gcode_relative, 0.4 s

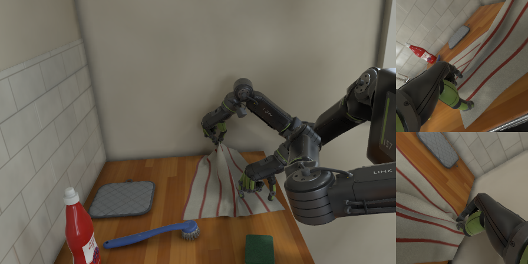R 483 -456 996, 1 -20 -98, 100 0 1, 0, tips 10 28 124, 19 38 121, 6 45 63, -10 43 56, -22 42 51. L 383 -193 936, 17 5 -98, -98 7 -16, 49, tips 17 1 124, 15 -82 125, 6 -43 74, -10 -40 66, -21 -39 60. Camera 524 632 1495, 1 -92 -39, -100 2 -7

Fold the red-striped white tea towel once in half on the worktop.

T1 G91 G1 X0.1 Y0.1 Z0.0
T2 G91 G1 X39.7 Y17.0 Z31.6 A0.5 B4.3 C0.1 S39.1
T2 M100 (thumb) -1.8 -17.3 1.7
